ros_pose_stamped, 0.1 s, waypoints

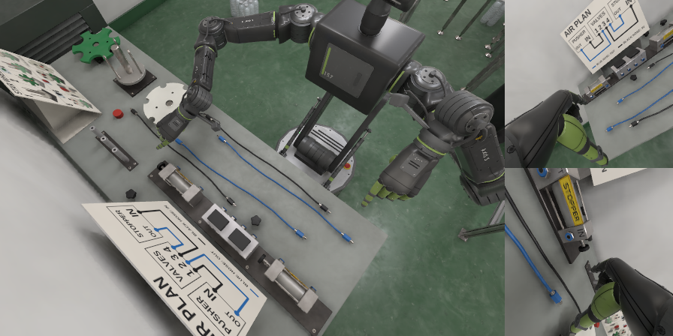R 611 -367 79, 11 -57 -82, 99 13 5, 72, tips 15 -12 123, 16 105 124, 6 44 75, -10 40 66, -21 39 60. L 410 280 297, 0 0 -100, -100 0 0, 72, tips 15 12 123, 16 -105 124, 6 -43 74, -10 -40 66, -21 -39 60. Base. Camera 750 200 885, -28 -28 -92, -66 75 -3
right_pose: {position: {x: 0.6105, y: -0.3669, z: 0.0791}, orientation: {x: 0.635, y: 0.711, z: -0.181, w: 0.242}}
right_gripper: {position: 0.0719}
right_thumb: {thumb_x: 0.0151, thumb_y: -0.0123, thumb_z: 0.1230}
right_index: {index_x: 0.0155, index_y: 0.1055, index_z: 0.1238}
right_middle: {middle_x: 0.0061, middle_y: 0.0438, middle_z: 0.0747}
right_ring: {ring_x: -0.0101, ring_y: 0.0398, ring_z: 0.0663}
right_little: {little_x: -0.0214, little_y: 0.0388, little_z: 0.0596}
left_pose: {position: {x: 0.4103, y: 0.2796, z: 0.2971}, orientation: {x: 0.707, y: -0.707, z: -0.001, w: 0.001}}
left_gripper: {position: 0.0718}
left_thumb: {thumb_x: 0.0151, thumb_y: 0.0123, thumb_z: 0.1230}
left_index: {index_x: 0.0156, index_y: -0.1055, index_z: 0.1238}
left_middle: {middle_x: 0.0061, middle_y: -0.0435, middle_z: 0.0741}
left_ring: {ring_x: -0.0102, ring_y: -0.0400, ring_z: 0.0664}
left_little: {little_x: -0.0214, little_y: -0.0388, little_z: 0.0596}
base: {forward: 0.0000, left: 0.0000, turn_left: 0.000}

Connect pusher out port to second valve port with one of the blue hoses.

right_pose: {position: {x: 0.5962, y: -0.3718, z: 0.0664}, orientation: {x: 0.655, y: 0.698, z: -0.194, w: 0.214}}
right_gripper: {position: 0.0709}
right_thumb: {thumb_x: 0.0149, thumb_y: -0.0119, thumb_z: 0.1231}
right_index: {index_x: 0.0157, index_y: 0.1056, index_z: 0.1242}
right_middle: {middle_x: 0.0058, middle_y: 0.0432, middle_z: 0.0757}
right_ring: {ring_x: -0.0102, ring_y: 0.0399, ring_z: 0.0661}
right_little: {little_x: -0.0209, little_y: 0.0387, little_z: 0.0604}
left_pose: {position: {x: 0.4103, y: 0.2796, z: 0.2971}, orientation: {x: 0.707, y: -0.707, z: 0.000, w: 0.000}}
left_gripper: {position: 0.0709}
left_thumb: {thumb_x: 0.0150, thumb_y: 0.0120, thumb_z: 0.1231}
left_index: {index_x: 0.0157, index_y: -0.1057, index_z: 0.1242}
left_middle: {middle_x: 0.0061, middle_y: -0.0435, middle_z: 0.0740}
left_ring: {ring_x: -0.0102, ring_y: -0.0402, ring_z: 0.0662}
left_little: {little_x: -0.0209, little_y: -0.0387, little_z: 0.0604}
base: {forward: -0.0001, left: 0.0002, turn_left: 0.000}
